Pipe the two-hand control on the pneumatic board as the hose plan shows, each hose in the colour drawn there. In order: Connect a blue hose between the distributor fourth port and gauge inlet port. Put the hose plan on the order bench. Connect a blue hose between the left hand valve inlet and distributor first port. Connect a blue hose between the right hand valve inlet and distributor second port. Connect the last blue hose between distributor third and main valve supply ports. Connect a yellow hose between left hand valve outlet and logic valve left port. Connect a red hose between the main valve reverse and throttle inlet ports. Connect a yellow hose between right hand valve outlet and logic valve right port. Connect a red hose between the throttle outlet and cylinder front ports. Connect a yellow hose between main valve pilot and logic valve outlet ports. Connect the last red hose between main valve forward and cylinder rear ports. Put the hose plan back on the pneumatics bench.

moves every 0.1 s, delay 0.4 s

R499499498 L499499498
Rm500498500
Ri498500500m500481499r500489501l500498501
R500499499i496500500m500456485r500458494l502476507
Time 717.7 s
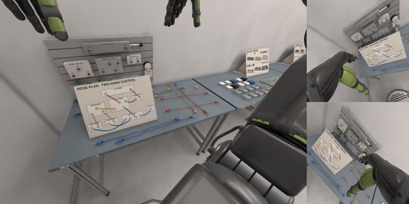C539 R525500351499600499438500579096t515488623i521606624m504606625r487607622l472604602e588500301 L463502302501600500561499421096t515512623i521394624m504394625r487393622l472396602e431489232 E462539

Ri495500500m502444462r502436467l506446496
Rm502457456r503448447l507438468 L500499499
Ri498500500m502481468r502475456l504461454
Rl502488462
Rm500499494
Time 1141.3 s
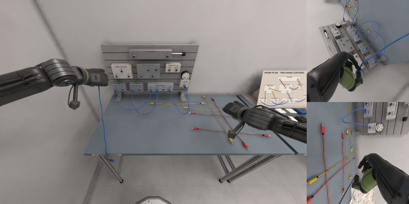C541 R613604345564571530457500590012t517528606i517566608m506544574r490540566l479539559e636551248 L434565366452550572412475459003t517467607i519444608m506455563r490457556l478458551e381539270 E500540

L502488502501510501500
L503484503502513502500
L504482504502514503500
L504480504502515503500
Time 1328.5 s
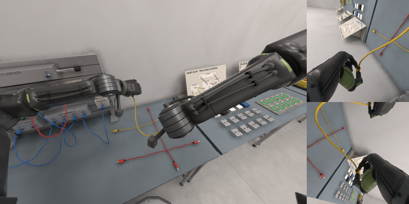C541 R538582322566571525461503592003t517534606i518558608m507545564r490543556l478542551e580505291 L474582364468570565408494462003t517467606i519442608m506455564r490458557l479459552e398547292 E500540

R500484502499483500500t500503499 L498485476498500503500
R500484502499483500500 L499484477498500503500
R500485503499483499500t500504498i501494497 L499486477498500503500
R500485503498484499500t501505497i502493496m500500499e524506485 L499486477498500503500
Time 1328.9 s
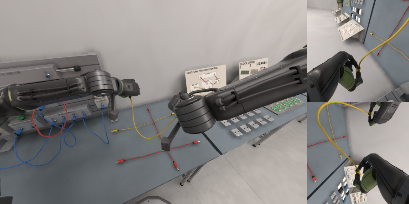C541 R537576324560570538442505581003t517534606i518558608m507545564r490543556l478542551e592505285 L473577355466570563408490462003t517467606i519442608m506455564r490458557l478459551e396542289 E500540

R500485503498484500500t501506497i502492496 L498486477498500503500
R500485502499485500500t501507497i502491495 L497487478498499502500t499497499i501506497
R500487502500486500500t501508496 L498489480498499502500t499498499
R499489501500489500500t501507497i501492495 L499491485499500502500
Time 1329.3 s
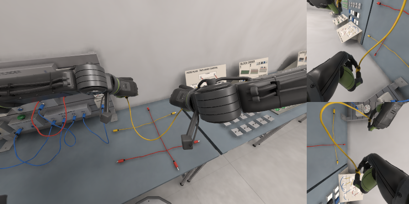C541 R536568326548570553422507562003t517534606i518558608m507545564r490543556l478542551e604508278 L472570345463570561409484463003t517467606i519442608m506455564r490458557l478458551e394537287 E500540

R500493501500493500500t500506497i500493496 L499493490
R500496500t500502499i500496498r499501499
R500498499500499500500
R499499499i501495497m500500501 L500499499
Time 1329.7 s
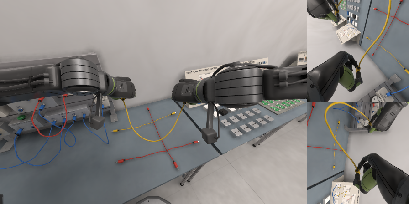C541 R535563328535571561410508543002t517534606i520558608m507545563r490543556l478542551e613512272 L471565335460570559409480463003t517467606i518442608m506455564r490458557l478458551e394533285 E500540

hold
hold
Rr500500501 B500505503
B499513509
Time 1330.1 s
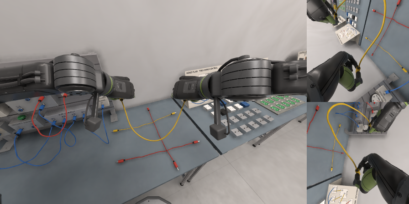C541 R535561329531571563407508537002t517534606i519558608m507545563r490543556l478542551e615513271 L470564333460570559409479463003t517467606i518442608m506455564r490458557l478458551e394532284 E500540

L497499499500500500500 B497523516
B496532522
B495541528
B494547533
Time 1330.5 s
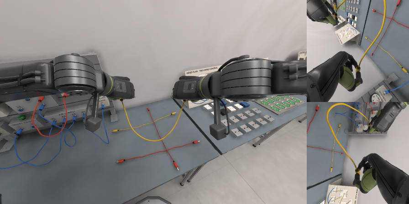C541 R535561329531571563407508537003t517534606i519558608m507545564r489543556l478542551e614513271 L470564333459570559410479463003t517467606i518442608m506455564r490458557l478458551e393532284 E500540

B493553537
B493557540
B493561542
B492562544
